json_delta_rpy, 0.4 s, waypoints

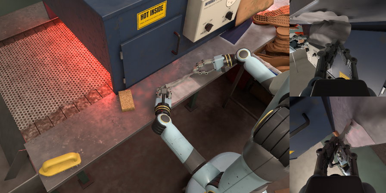R 508 -62 80, 54 76 -36, -56 0 -83, 2. L 515 133 77, 70 -68 -23, 70 72 1, 1. Camera 38 615 934, 47 -36 -81, -61 -79 0

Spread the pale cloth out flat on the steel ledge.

{"right": {"position": {"x": -26.2, "y": -0.8, "z": -23.3}, "rotation": {"roll": -0.2, "pitch": -4.6, "yaw": 0.0}, "grip": 0.05}, "left": {"position": {"x": -21.4, "y": 0.2, "z": -21.1}, "rotation": {"roll": -5.5, "pitch": -5.2, "yaw": 3.0}, "grip": 0.00}}
